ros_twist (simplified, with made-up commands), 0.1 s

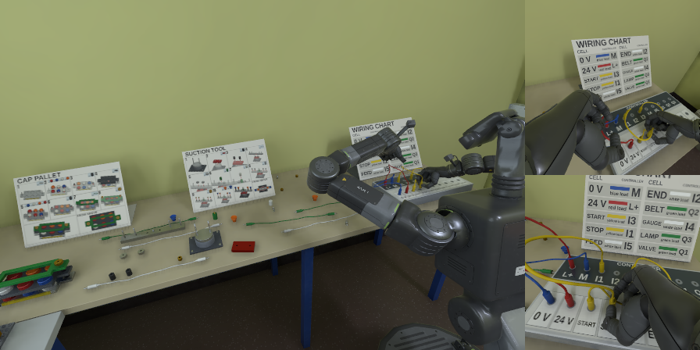R 516 -158 844, 8 53 -84, 100 -8 5, 2, tips 17 34 107, 18 56 109, 7 45 63, -10 43 56, -22 42 51. L 498 -5 1013, -5 -65 -76, -100 8 0, 11, tips 17 -28 106, 18 -66 108, 7 -43 75, -10 -40 66, -21 -39 59. Base. Camera -379 742 1496, 88 -15 -46, -20 -98 -6

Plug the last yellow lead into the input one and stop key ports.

right_twist: {linear: {x: -0.005, y: 0.000, z: -0.011}, angular: {x: 0.00, y: 0.00, z: 0.00}}
right_gripper: {position: 0.001}
right_thumb: {thumb_x: 0.000, thumb_y: 0.000, thumb_z: 0.000}
right_index: {index_x: 0.000, index_y: 0.000, index_z: 0.000}
right_middle: {middle_x: 0.000, middle_y: 0.000, middle_z: 0.000}
right_ring: {ring_x: 0.000, ring_y: 0.000, ring_z: 0.000}
right_little: {little_x: 0.000, little_y: 0.000, little_z: 0.000}
left_twist: {linear: {x: 0.000, y: 0.000, z: 0.000}, angular: {x: 0.00, y: 0.00, z: 0.00}}
left_gripper: {position: 0.011}
left_thumb: {thumb_x: 0.000, thumb_y: 0.000, thumb_z: 0.000}
left_index: {index_x: 0.000, index_y: 0.000, index_z: 0.000}
left_middle: {middle_x: 0.000, middle_y: 0.000, middle_z: 0.000}
left_ring: {ring_x: 0.000, ring_y: 0.000, ring_z: 0.000}
left_little: {little_x: 0.000, little_y: 0.000, little_z: 0.000}
cmd_vel: {linear: {x: 0.000, y: 0.000}, angular: {z: 0.00}}
